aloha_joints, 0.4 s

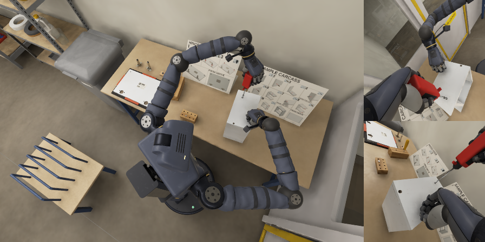R joints 81 42 -73 107 87 -65 -1, 509 -65 271, 2 2 -100, 43 90 2, 0, tips 15 42 120, 20 54 122, 4 60 123, -13 66 122, -28 68 109. L joints 116 22 -100 56 -41 82 125, 596 75 444, 3 3 -100, 1 100 3, 35, tips 18 -22 124, 18 -72 125, 3 -71 125, -13 -61 121, -28 -83 110. Torso joints 726. Base. Camera 32 -226 1282, 17 38 -91, 78 -61 -11
[2.027, 0.379, -1.746, 0.977, -0.720, 1.430, 2.175, 0.36, 0.018, -0.022, 0.124, 0.018, -0.072, 0.125, 0.003, -0.071, 0.125, -0.013, -0.061, 0.121, -0.028, -0.083, 0.110, 1.420, 0.732, -1.267, 1.866, 1.525, -1.131, -0.014, 0.00, 0.015, 0.042, 0.120, 0.020, 0.054, 0.122, 0.004, 0.060, 0.123, -0.013, 0.066, 0.122, -0.028, 0.068, 0.109, 0.726, 0.000, 0.000, 0.000]

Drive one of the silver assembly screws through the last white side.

[2.015, 0.369, -1.746, 0.955, -0.719, 1.437, 2.158, 0.20, 0.018, -0.068, 0.103, 0.020, -0.041, 0.113, 0.005, -0.053, 0.119, -0.013, -0.066, 0.122, -0.028, -0.083, 0.110, 1.401, 0.728, -1.285, 1.855, 1.513, -1.125, -0.025, 0.19, 0.015, 0.031, 0.124, 0.021, 0.064, 0.125, 0.004, 0.064, 0.125, -0.013, 0.066, 0.122, -0.028, 0.068, 0.109, 0.725, 0.000, 0.000, 0.000]
